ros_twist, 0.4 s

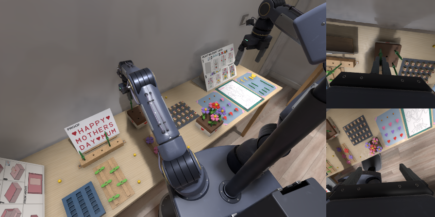R 402 -252 522, 0 0 -100, 0 -100 0, 110. L 640 294 197, 0 0 -100, 36 -93 0, 7. Base. Camera -150 361 924, 65 -24 -73, -30 -95 4

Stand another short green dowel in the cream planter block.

right_twist: {linear: {x: 0.000, y: 0.000, z: 0.000}, angular: {x: 0.00, y: 0.00, z: 0.00}}
right_gripper: {position: 0.110}
left_twist: {linear: {x: -0.006, y: -0.001, z: -0.013}, angular: {x: 0.00, y: 0.00, z: 0.00}}
left_gripper: {position: 0.000}
cmd_vel: {linear: {x: 0.000, y: 0.000}, angular: {z: 0.000}}
